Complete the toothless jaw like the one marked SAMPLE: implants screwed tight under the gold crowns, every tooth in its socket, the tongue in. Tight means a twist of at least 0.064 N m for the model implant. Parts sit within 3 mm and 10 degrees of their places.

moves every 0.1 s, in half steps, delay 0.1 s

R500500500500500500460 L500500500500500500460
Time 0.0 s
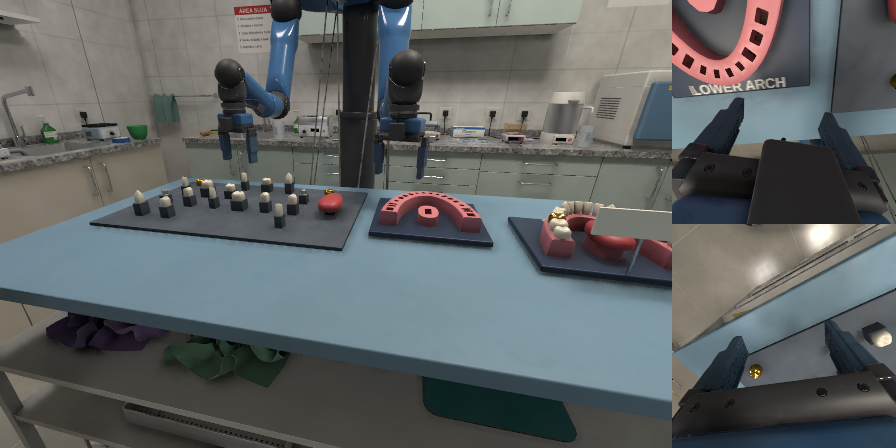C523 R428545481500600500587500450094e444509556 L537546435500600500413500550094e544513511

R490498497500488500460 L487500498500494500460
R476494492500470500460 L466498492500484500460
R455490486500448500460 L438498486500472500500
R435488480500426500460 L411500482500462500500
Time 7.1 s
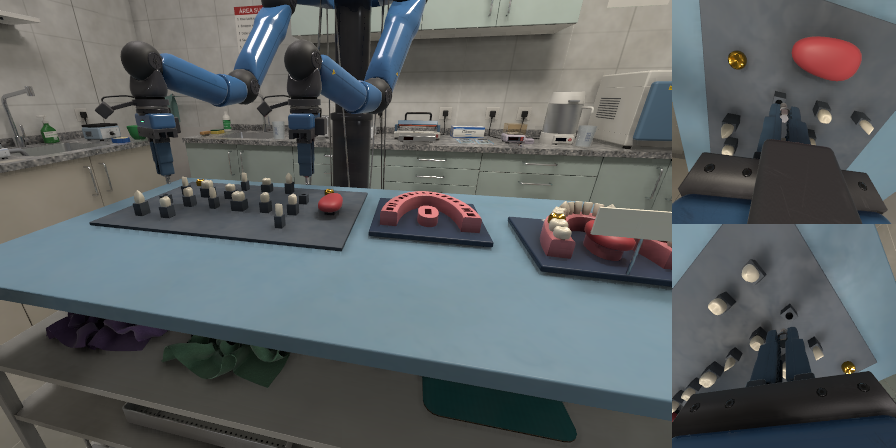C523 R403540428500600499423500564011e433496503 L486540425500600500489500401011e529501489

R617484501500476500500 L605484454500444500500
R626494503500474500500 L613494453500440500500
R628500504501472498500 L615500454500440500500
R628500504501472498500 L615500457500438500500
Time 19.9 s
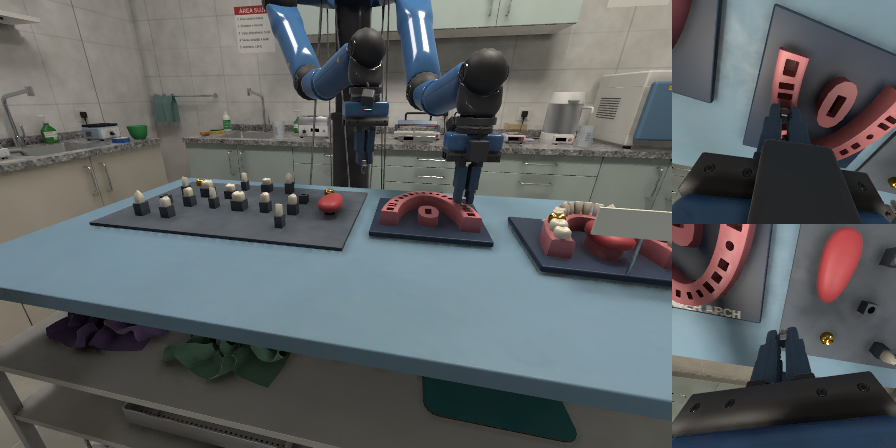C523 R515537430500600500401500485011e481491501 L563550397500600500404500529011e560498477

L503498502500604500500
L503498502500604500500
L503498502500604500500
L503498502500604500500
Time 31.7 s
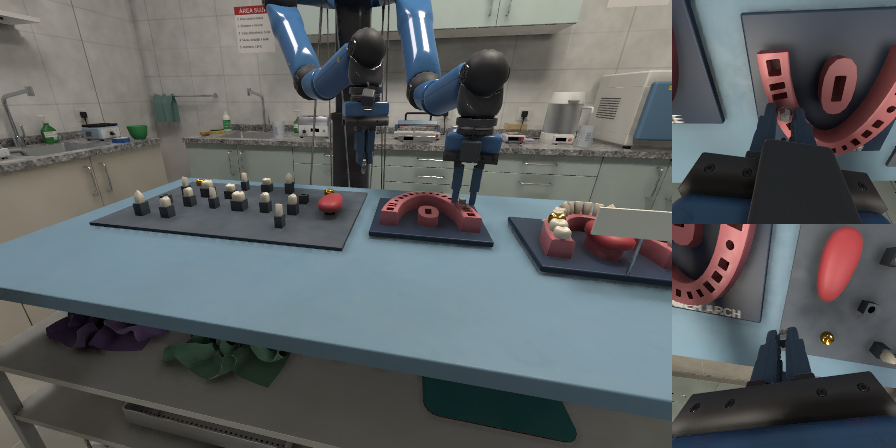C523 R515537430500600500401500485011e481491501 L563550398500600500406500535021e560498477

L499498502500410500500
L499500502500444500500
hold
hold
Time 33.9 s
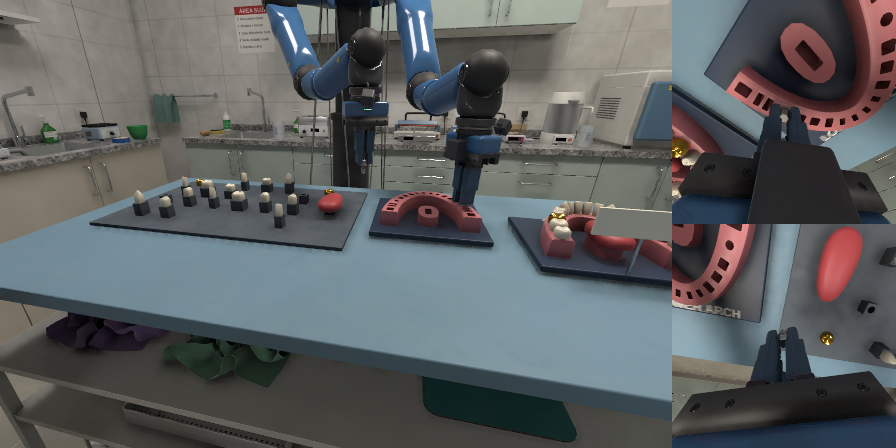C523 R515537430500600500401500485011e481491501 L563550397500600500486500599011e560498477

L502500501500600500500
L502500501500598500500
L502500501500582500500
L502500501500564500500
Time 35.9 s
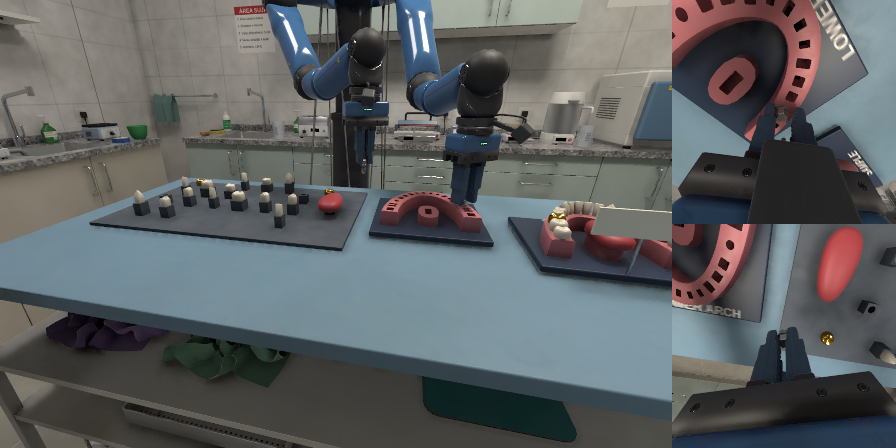C523 R515537430500600500401500485011e481491501 L563550398500600500591500542023e560498478

L500492500
L500482500
L500472500
L499466502503498500518
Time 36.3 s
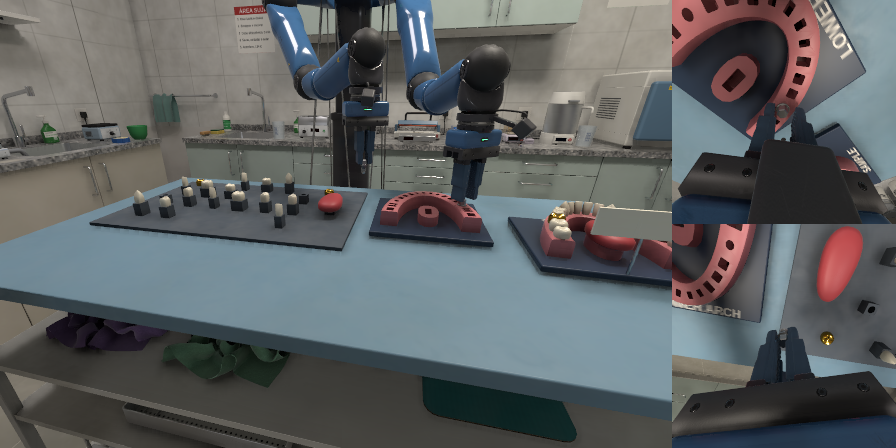C523 R515537430500600500401500485011e481491501 L563547398500600500591500542023e560498477

L500468503503482500500
L502474504500464500500
L506486509500442500500
L506496512500422500500
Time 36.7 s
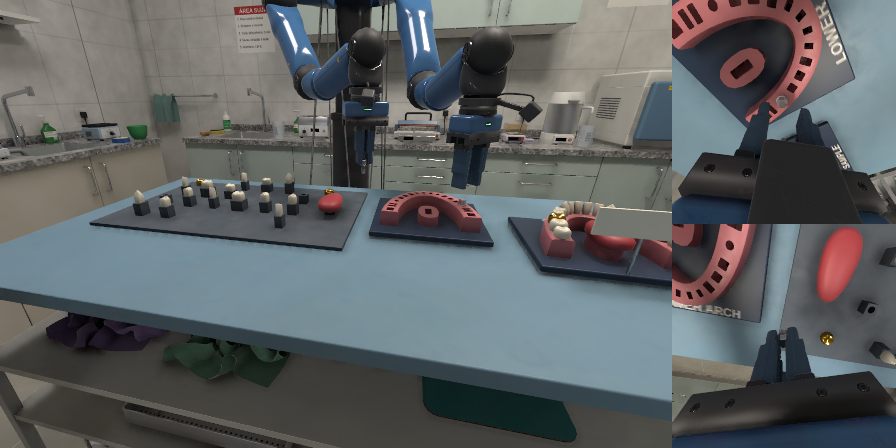C523 R515537430500600500401500485011e481491501 L564542399500600500576500565041e560498477

L506500512500410500500
L508500513500404500500
L508500513500400500500
L506500512500398500500
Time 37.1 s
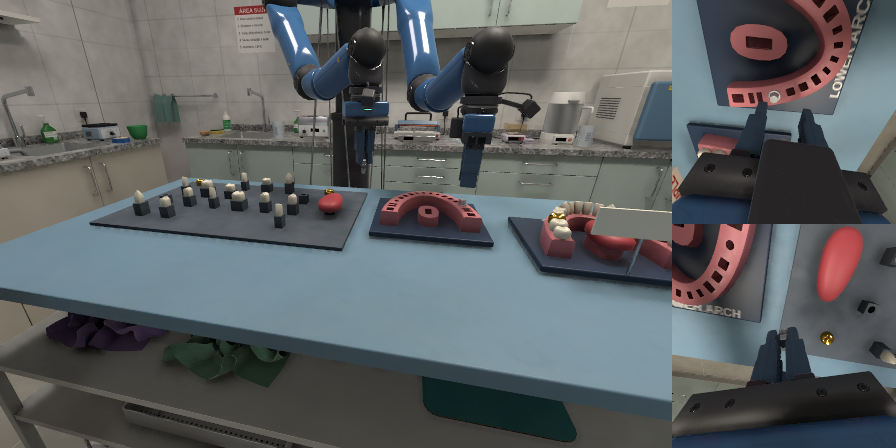C523 R515537430500600500401500485011e481491501 L565542401500600500513500599041e561500479

L508500513501398498500
L508498513501400498500
L508498513500400500500
L508500513500400500500
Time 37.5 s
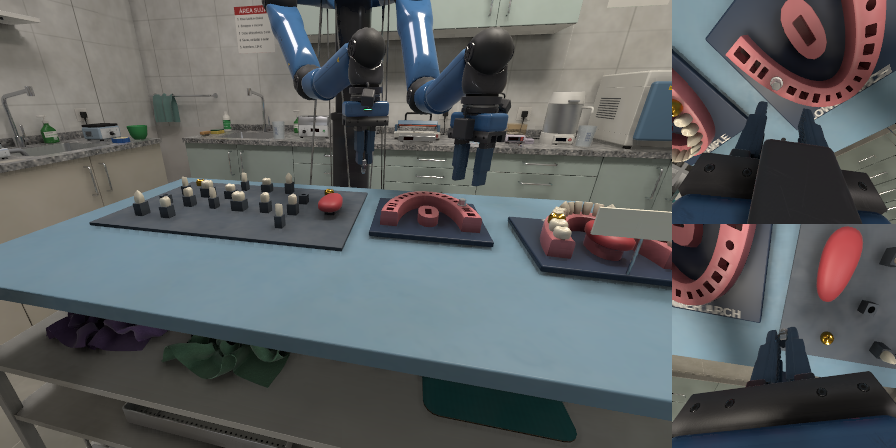C523 R515537430500600500401500485011e481491501 L567541404500600500447500585041e561501481

L508500513500400500500
L508500513500398500500
L508500513500400500500
L506498515500400500500
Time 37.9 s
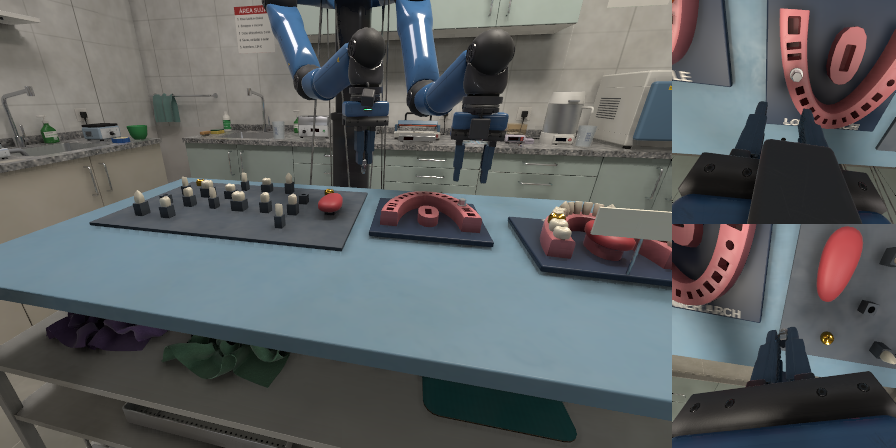C523 R515537430500600500401500485011e481491501 L569542407500600500403500523041e562502483

L506498515500400500500
L508500513500400500500
L506500512500398500500
L506500512500400500500
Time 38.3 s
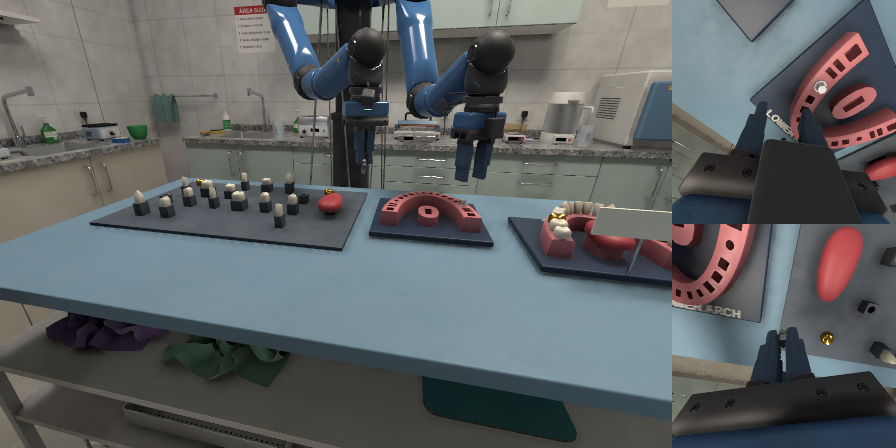C523 R515537430500600500401500485011e481491501 L570542410500600500420500440041e563504486

L506500512500408500500
L506498512500420500500
L506498509500440500500
L504500505500460500500
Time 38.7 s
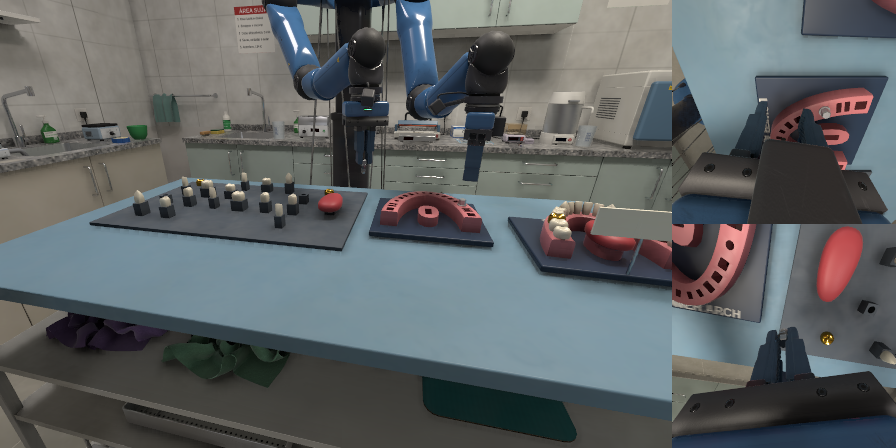C523 R515537430500600500401500485011e481491501 L572541412500600500468500405041e563505488

L502500501500480500500
hold
hold
L500498500500500500500
hold
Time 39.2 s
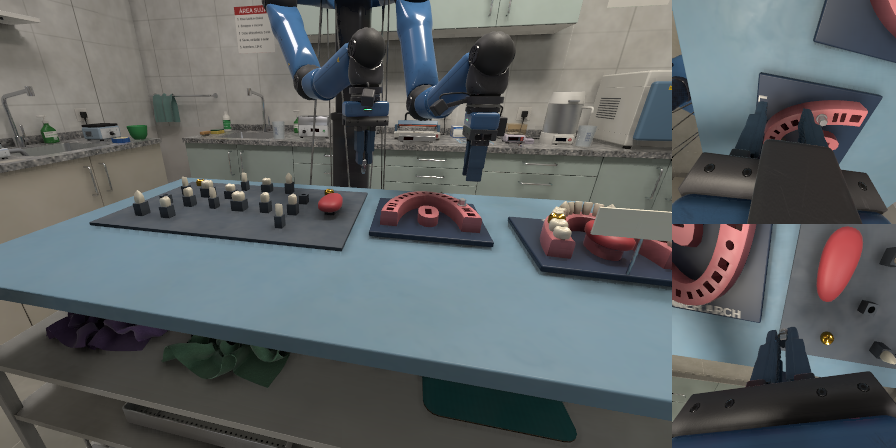C523 R515537430500600500401500485011e481491501 L572542412500600500477500403041e563505488

hold
L499500502 B504504500
B511510500
B518517500
B523522500
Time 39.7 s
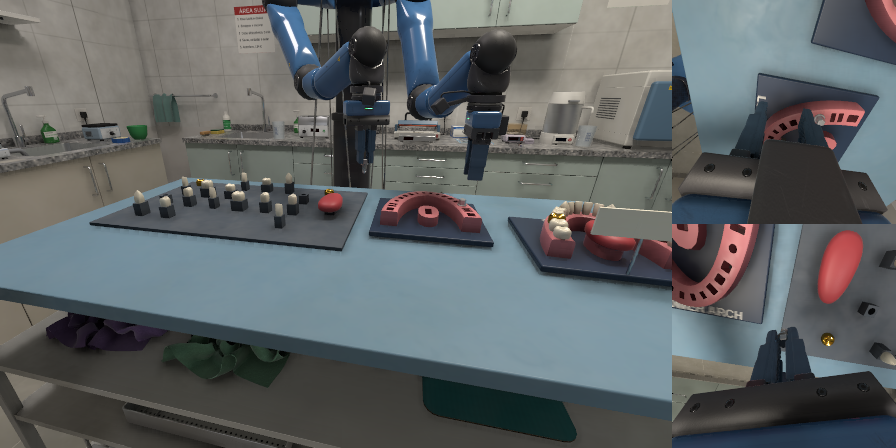C523 R517536427501600499401501485011e484491496 L573541410500600500477500403041e566506483

B526526500
B527527500
B526525500
B523522500
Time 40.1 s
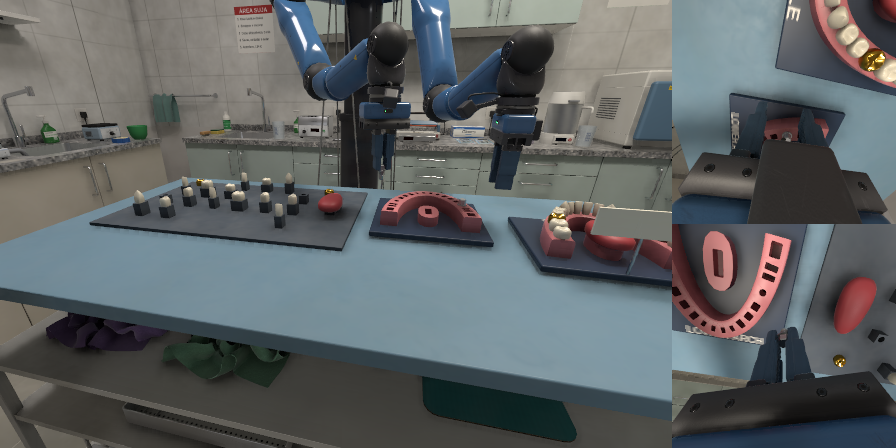C523 R526537412500600500401500485011e492491482 L583542394500600501477500403041e575505469

B517517500
B511511500
hold
hold
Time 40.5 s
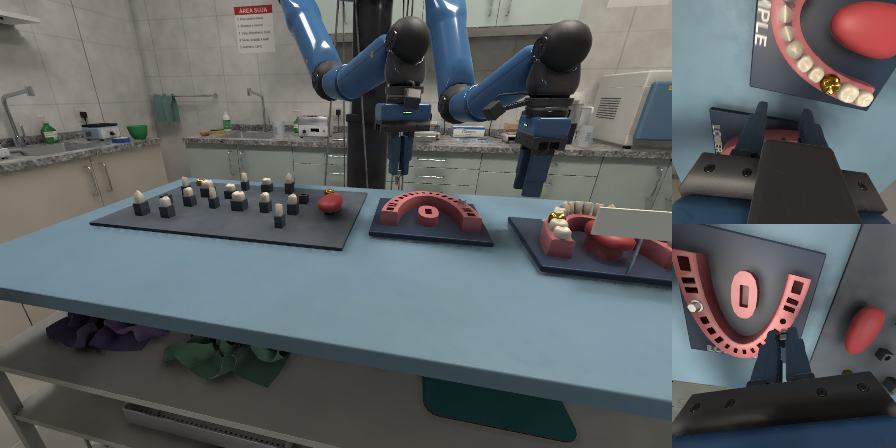C523 R531537404500600500401500485011e496491475 L588542386500600501477501403041e578505463

hold
hold
hold
hold
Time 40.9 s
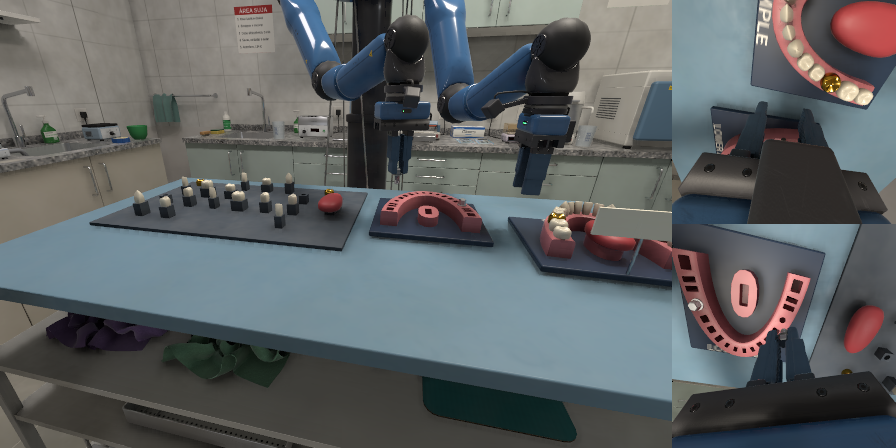C523 R530537405501600500401501485011e496491476 L587541387500600500477500403041e578505463

R503510500
R502518504
R500526507
R499532504
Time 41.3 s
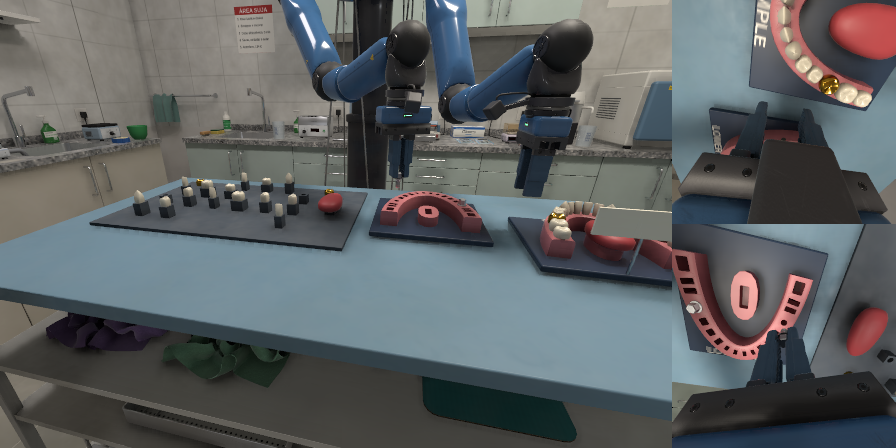C523 R531539404500600500401500485011e496492476 L587542387500600500477500403041e578506463

R500532503
R500526500
R500518500
R500510500
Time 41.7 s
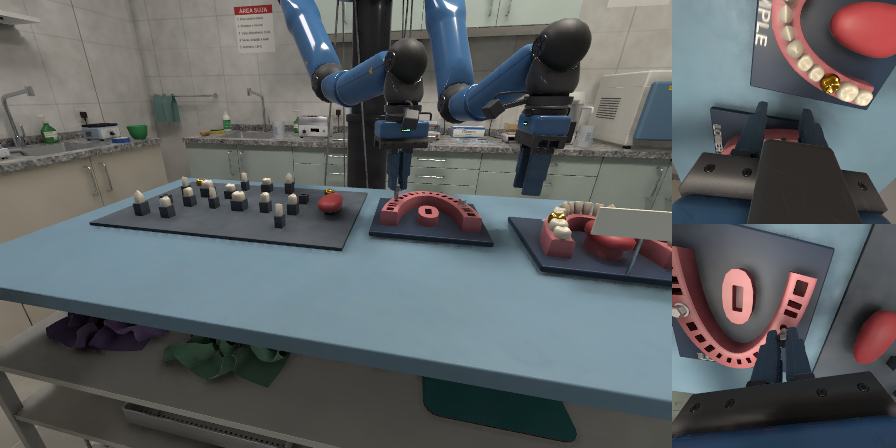C523 R531546405500600500401500485011e496493477 L587541387500600500477500403041e578505463

R499506502
R499502502502500501500
hold
hold
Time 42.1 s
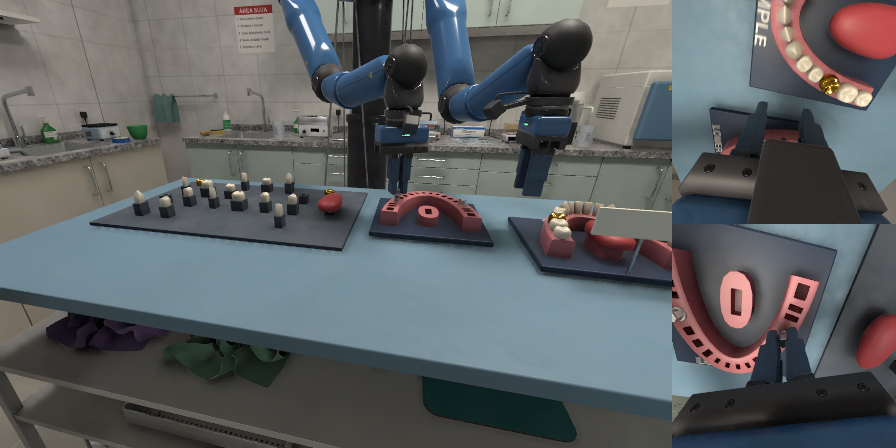C523 R531547405500600500401500485011e496493477 L587542387500600500477500403041e578505463

R500506503
R500512503
R499510504
R498506503500508500500
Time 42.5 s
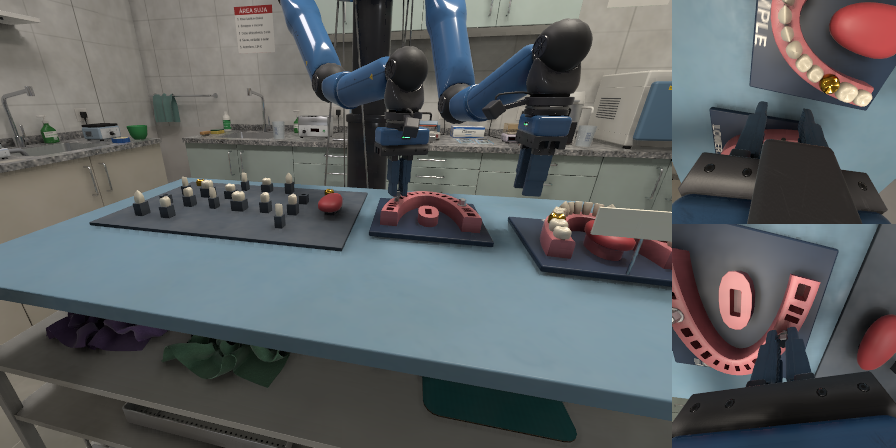C523 R531549405500600500401500485011e496493477 L587542387500600500477500403041e578505463

R498504503500546500500
R499504502500586500500
R500504503502602501500
R500504503502606501500
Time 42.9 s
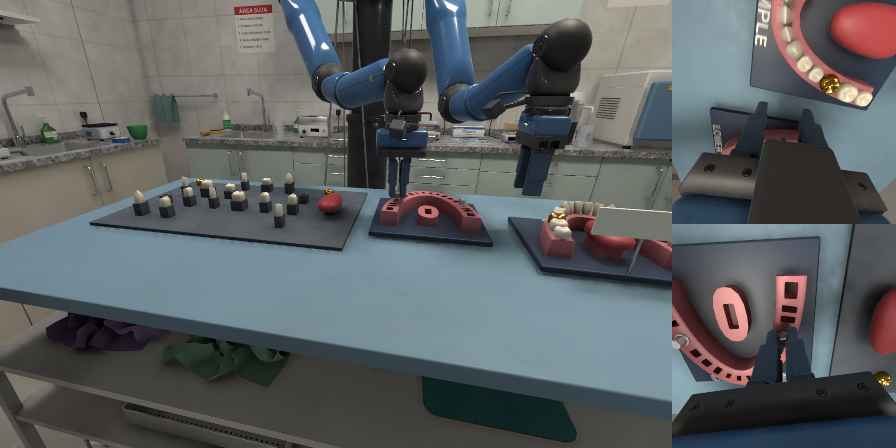C523 R531549405500600500402500519011e496493477 L587542387500600500477500403041e578505463

R500504503500608500500
R500502503500608500500
R500502503500606500500
R502502501500608500500
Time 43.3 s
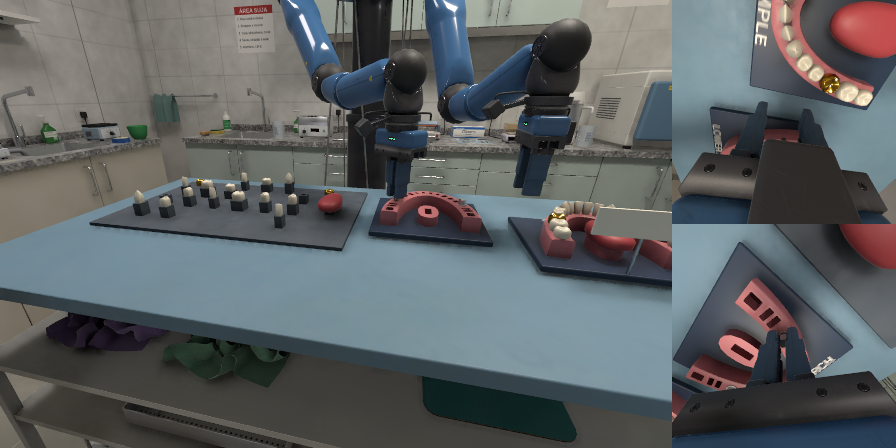C523 R531549405500600500447500585011e496493477 L587542387500600500477500403041e578506463

R502502501500608500500
R502502501500606500500
R503502500500608500500
R503502500500608500500
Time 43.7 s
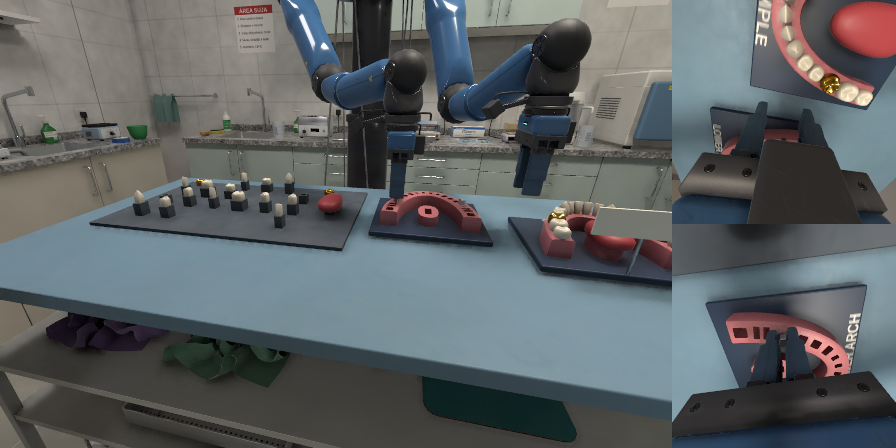C523 R531549405500600500526500597011e496493477 L587541387500600500477500403041e578506463

R501502498500606500500
R501502498500608500500
R501502498500608500500
R501502498500606500500
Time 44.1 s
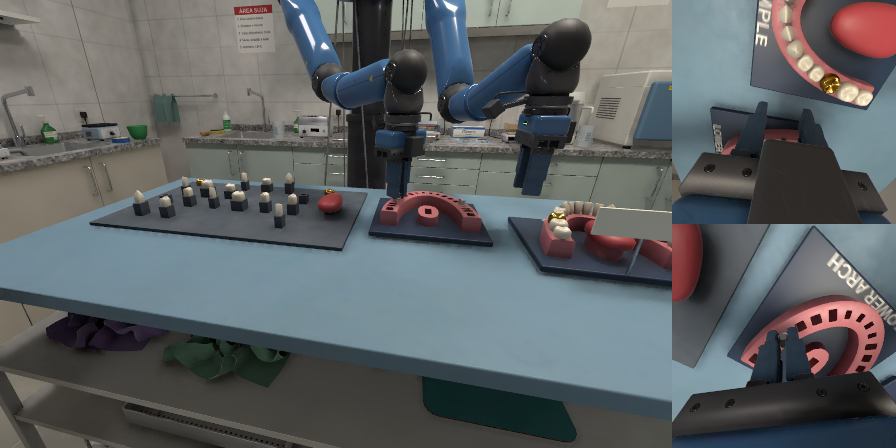C523 R531549405500600500593500537011e496493477 L587541387500600500477500403041e578505463

R500502497500608500500
R500502497500608500500
R500502497499608502500
R500502497499608502500
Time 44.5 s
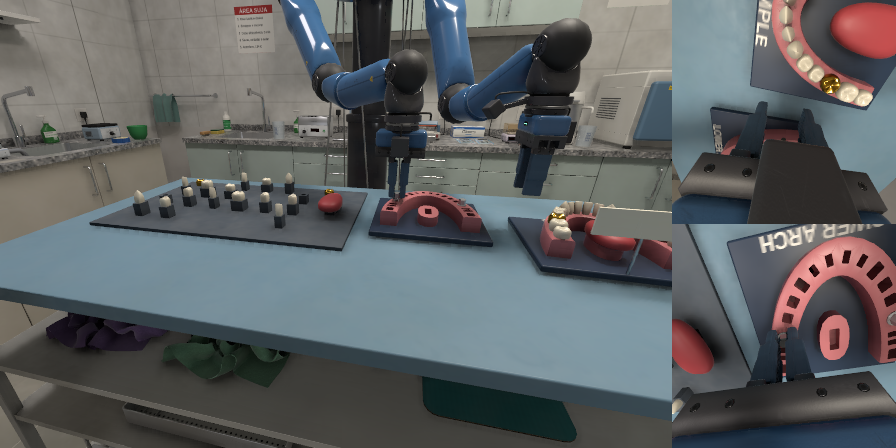C523 R531549405500600501590500457011e496493477 L587541387500600500477500403041e578505463

R498502499500606500500
R498502499500606500500
R498502499499608502500
R498502499499608502500
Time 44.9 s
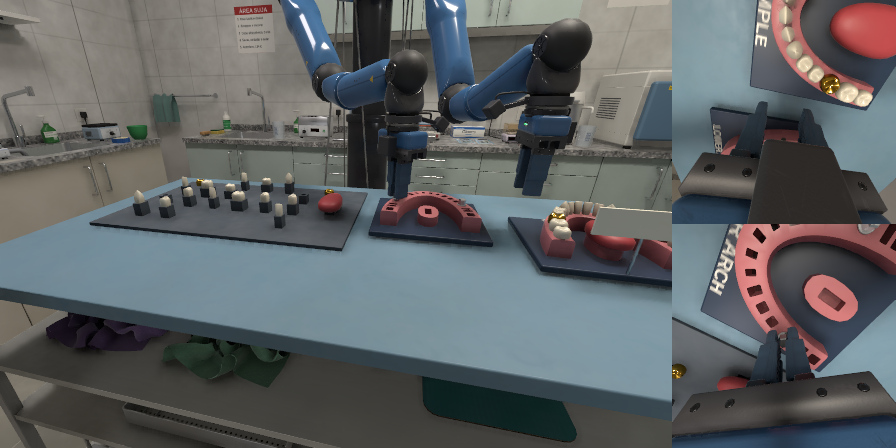C523 R531550405500600501531501405011e496493477 L587542387500600500477500403041e578505463

R497502500499608502500
R497502500499606502500
R497502500500608500500
R497502500500600500514
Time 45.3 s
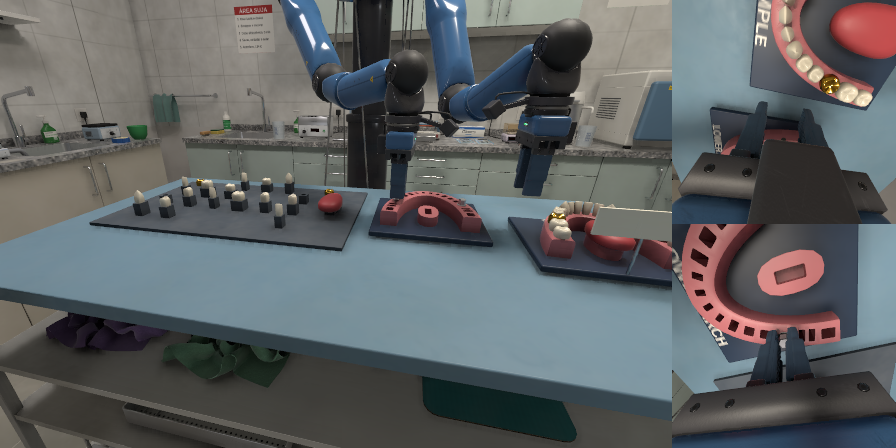C523 R531550405500600500451500413011e496493477 L587542387500600500477500403041e578505463

R497502500499562502510
hold
hold
hold
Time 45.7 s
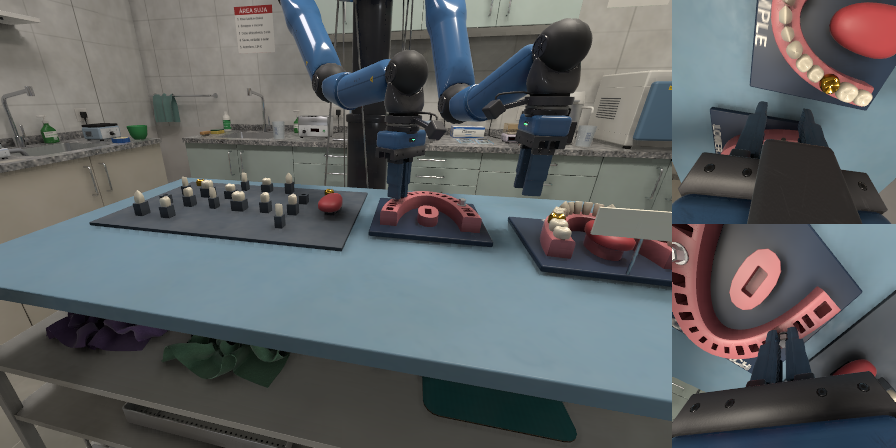C523 R531550405500600500422500437018e496493477 L587542387500600500477500403041e578506463

R500498500500500500500
hold
hold
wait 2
R499500502500498500500
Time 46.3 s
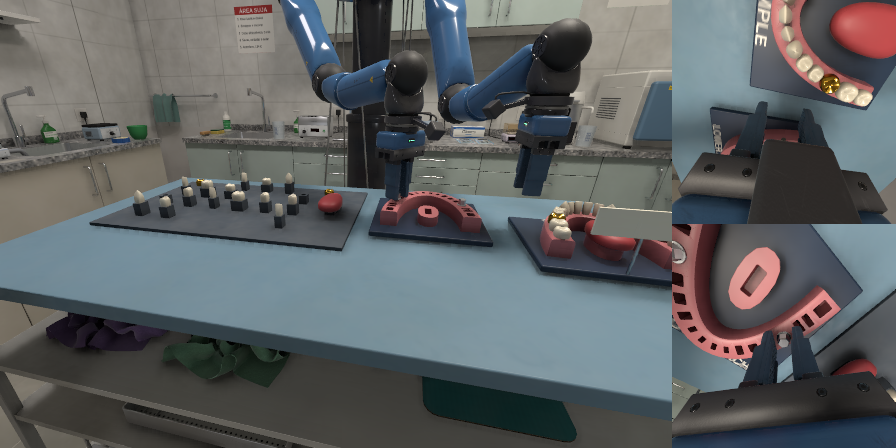C523 R531550405500600500422500437021e496493477 L587542387500600500477500403041e578505463

R499500502500480500500
R500500500500460500500
R500500500500432500500
R500500500500410500500
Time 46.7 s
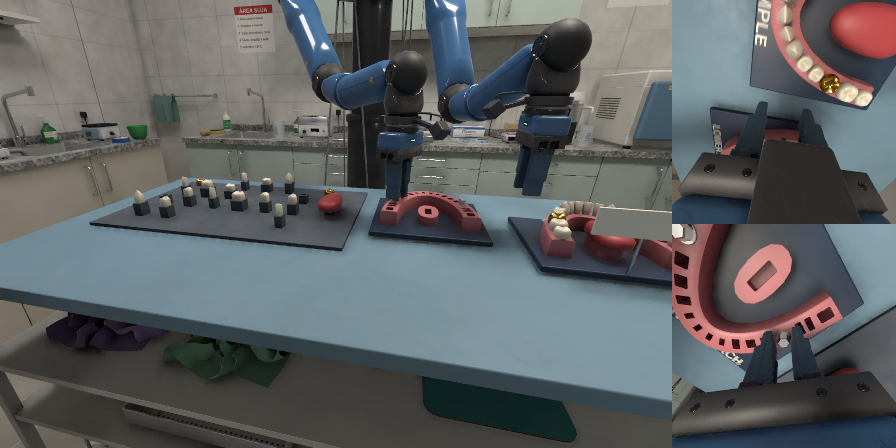C523 R531550405500600500438500421021e496493477 L587542387500600500477500403041e578505463

R500500500500402500500
R500498500500400500500
R500498500500400500500
R499500502502398501500
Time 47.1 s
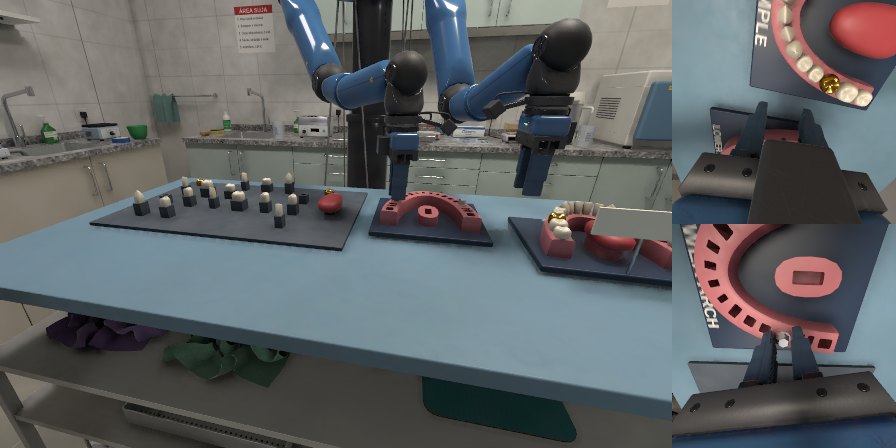C523 R531550405500600500509500400021e496493477 L587542387500600500477500403041e578505463

R499500502502398501500
R502500501501400498500
R502500501501400498500
R500500500500398500500
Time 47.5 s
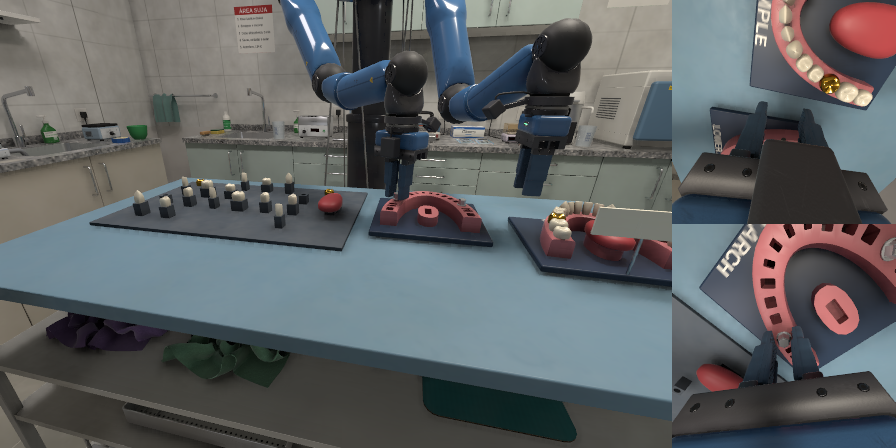C523 R531550405500600500583500444021e496493477 L587542387500600500477500403041e578505463

R500498500500400500500
R500498500500400500500
R500498500500400500500
R499500502500400500500
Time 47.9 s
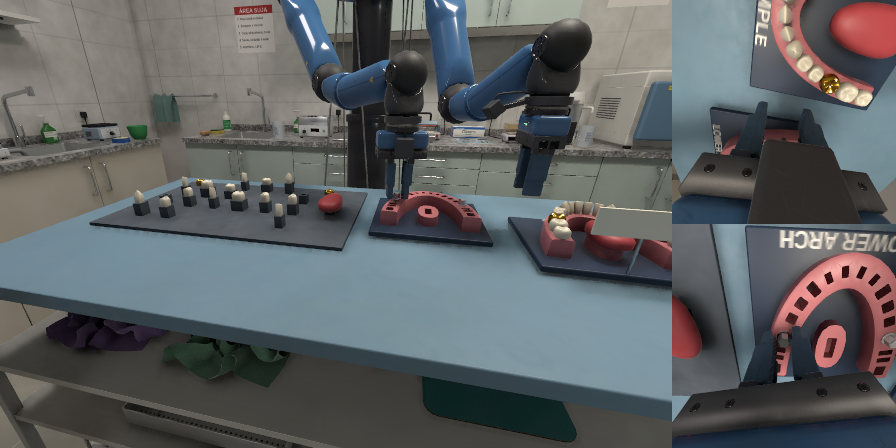C523 R531550405500600500600500508021e496493477 L587542387500600500477500403041e578505463

R499500502500398500500
R500500500500398500500
R500500500500400500500
R500500500500400500500
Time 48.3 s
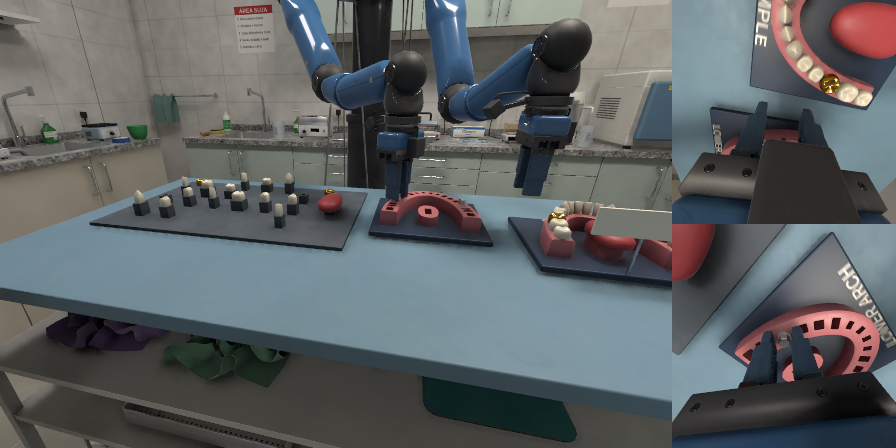C523 R531550405500600500557500582021e496493477 L587542387500600500477500403041e578505463

R500498500500400500500
R500498500500400500500
R500500500500400500500
R499500502500400500500
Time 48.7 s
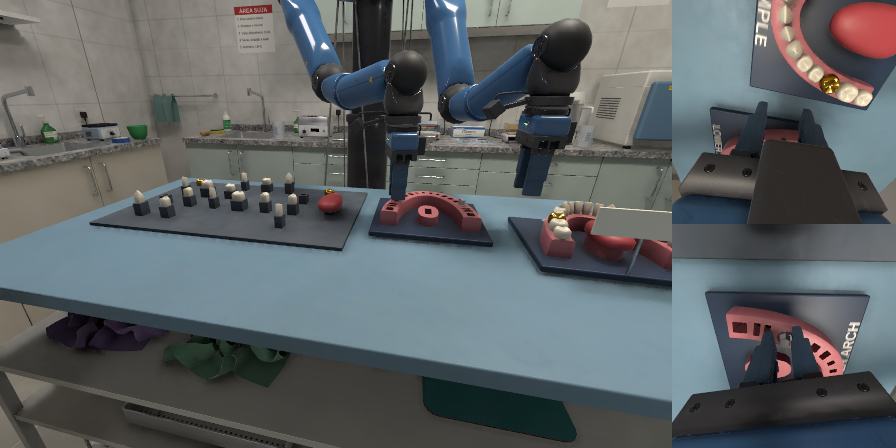C523 R531550405500600500484500599021e496493477 L587542387500600500477500403041e578505463

R499498502500398500500
R500500500500398500500
R502500501500400500500
R502500501500406500500
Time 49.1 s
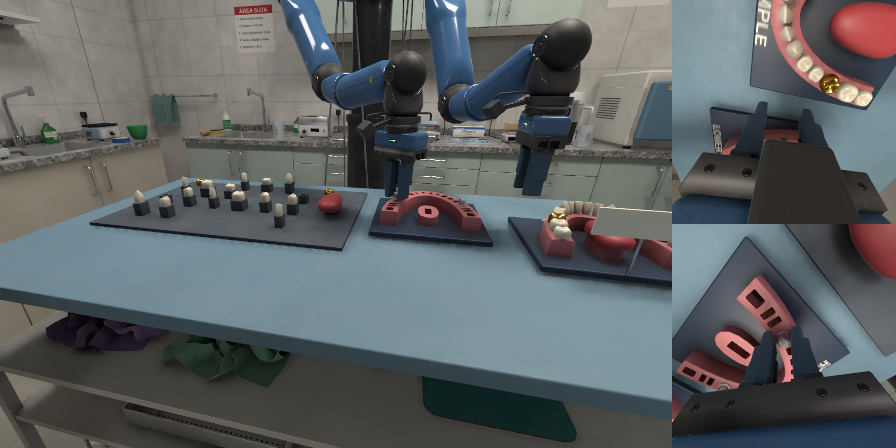C523 R531550405500600500425500566021e496493477 L587542387500600500477500403041e578505463

R500498500500442500500
hold
R500500500500498500500
R500500500500500500479
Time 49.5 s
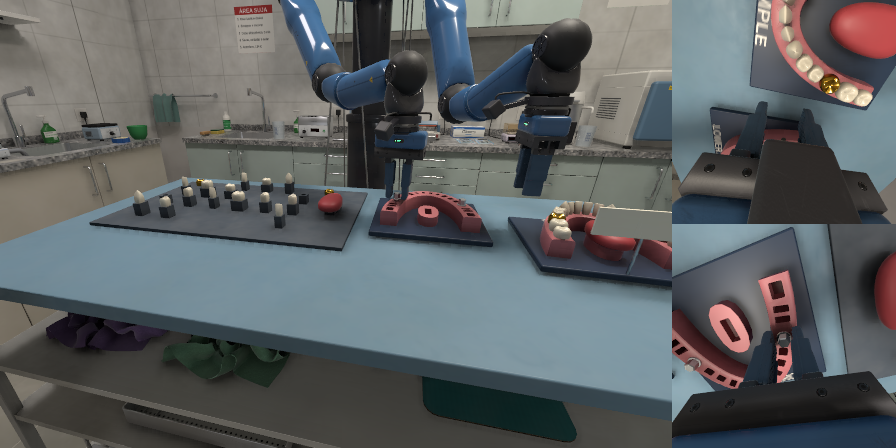C523 R531550405500600500407500536021e496493477 L587542387500600500477500403041e578505463

hold
hold
hold
hold
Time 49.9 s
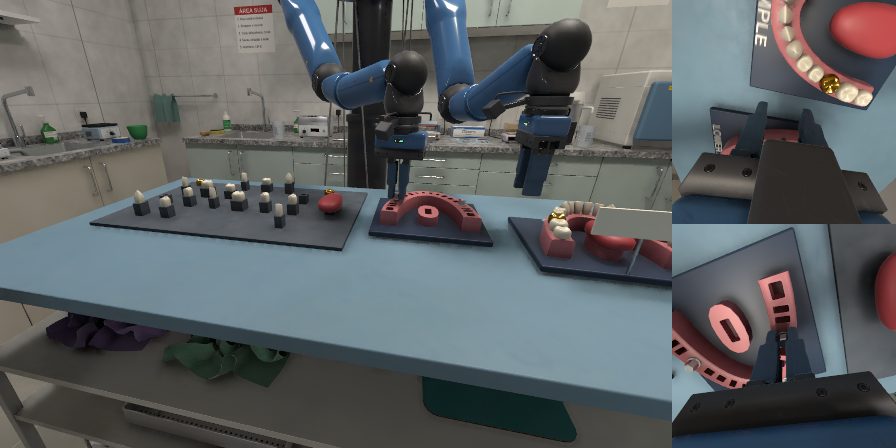C523 R531550405500600500407500536011e496493477 L587542387500600500477500403041e578505463

hold
R499500502500544500500
R499500502500590500500
R499500502500604500500
R500500500499604502500
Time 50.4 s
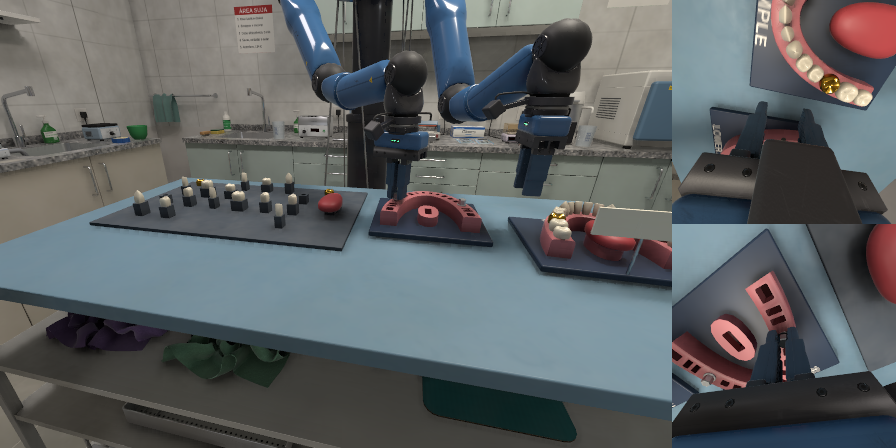C523 R531550405500600500424500565011e496493477 L587542387500600500477500403041e578505463

R500500500499604502500
R500500500500604500500
R500500500500604500500
R500500500500604500500
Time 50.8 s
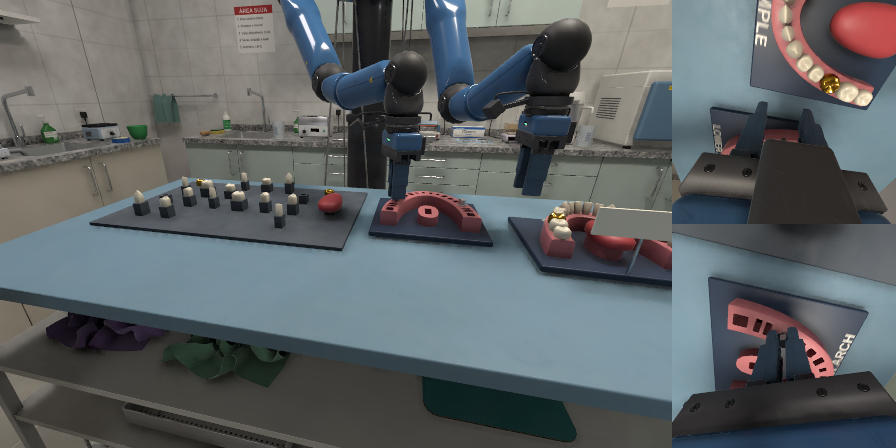C523 R531550405500600500504500600011e496493477 L587542387500600500477500403041e578505463

R500500500500604500500
R500500500500604500500
R500500500499604502500
R500500500499604502500
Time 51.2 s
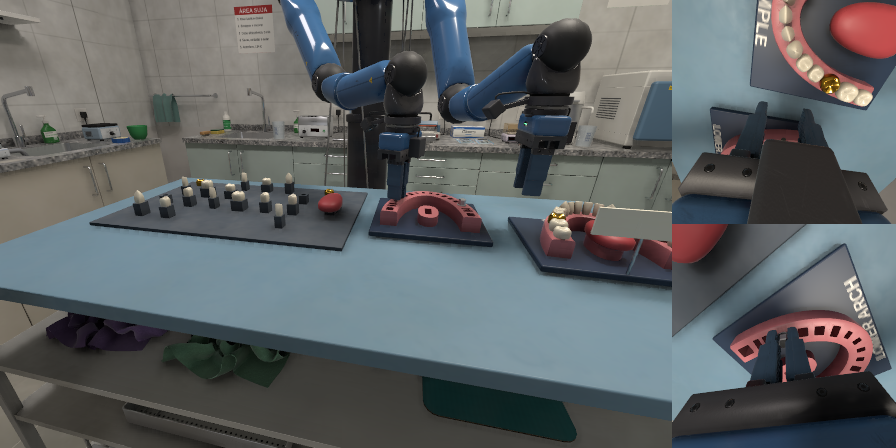C523 R531550405500600500568500573011e496493477 L587542387500600500477500403041e578505463

R500500500500604500500
R500500500500604500500
R500500500500604500500
R498500499500604500500
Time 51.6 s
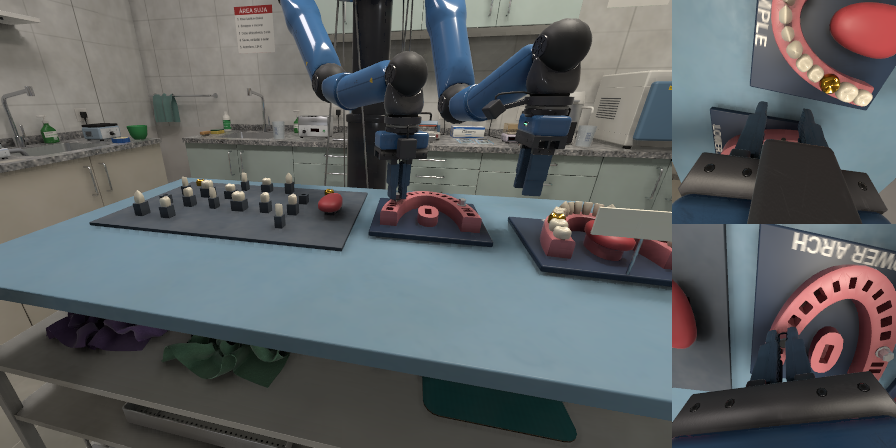C523 R531550405500600500600500492011e496493477 L587542387500600500477500403041e578505463

R498500499499606502500
R498500499499606502500
R498500499500604500500
R498500499500604500500
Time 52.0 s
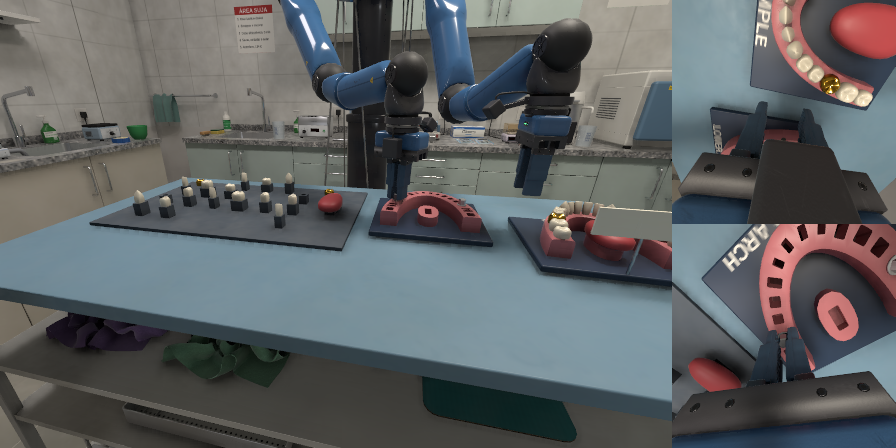C523 R531550405500600500563500422011e496493477 L587542387500600500477500403041e578505463

R498498499499604502500
R498498499499604502500
R498498499499604502500
R497498500499604502500
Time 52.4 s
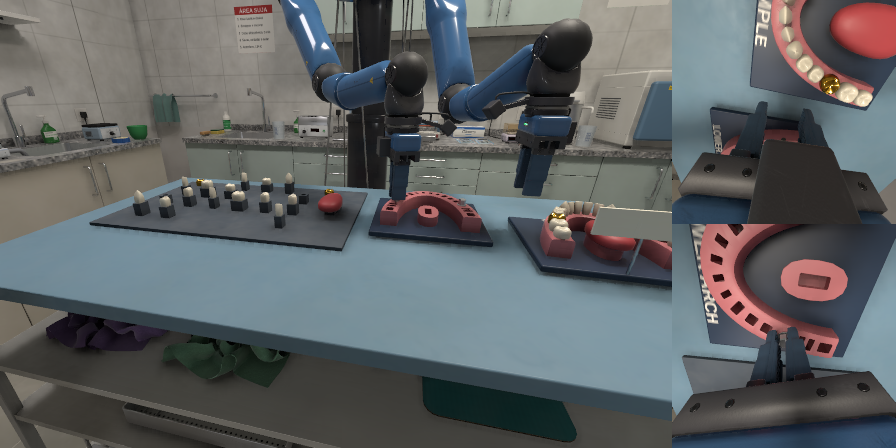C523 R531550405500600500488500401011e496493477 L587542387500600500477500403041e578506463

R497498500499604502500
R497498500500598500515
R499498502500560500510
R499498502499520502500
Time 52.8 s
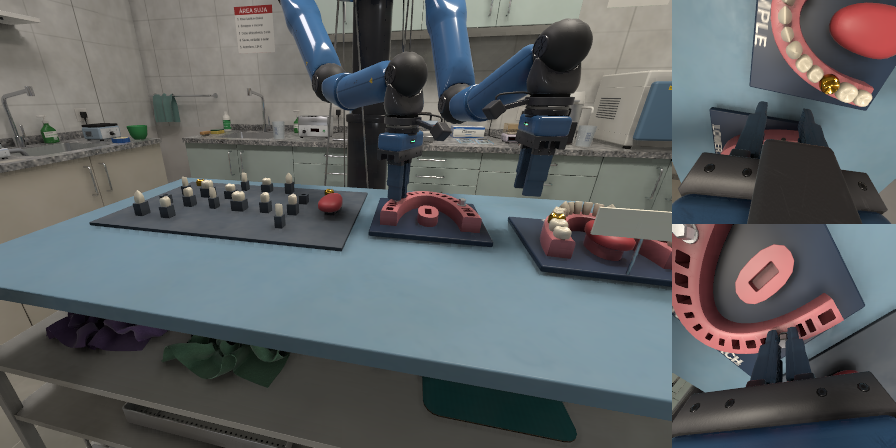C523 R531550405500600500428501431011e496493477 L587542387500600500477500403041e578505463

hold
hold
hold
hold
